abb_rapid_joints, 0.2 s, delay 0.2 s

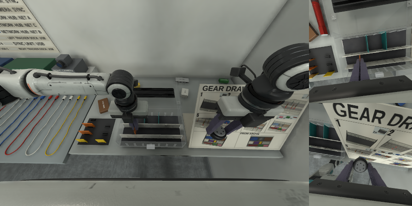R joints 92 66 -83 139 97 -95 74, 299 -234 156, 0 0 -100, 0 -100 0, 56. L joints 85 32 -94 119 83 -86 87, 353 89 71, 0 0 -100, -2 -100 0, 2. Torso joints 393. Base. Head 0 52. Camera 145 0 515, 62 0 -79, 0 -100 0
T_ROB_R: MoveAbsJ [92.0,65.5,-83.0,139.0,97.1,-95.1,73.9], vmax, fine, tool0;
T_ROB_R: g_MoveTo 56.0;
T_ROB_L: MoveAbsJ [84.6,31.8,-93.9,119.5,82.6,-86.5,87.2], vmax, fine, tool0;
T_ROB_L: g_MoveTo 1.8;
Set_torso [393.4];
Set_base [0.0,0.0,0.0];
Set_head [0.1,51.9];

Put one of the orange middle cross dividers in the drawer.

T_ROB_R: g_MoveTo 49.2;
T_ROB_L: MoveAbsJ [83.8,31.6,-94.5,119.0,81.6,-85.9,87.1], vmax, fine, tool0;
T_ROB_L: g_MoveTo 0.0;
Set_base [0.1,0.0,0.0];
Set_head [0.2,51.9];
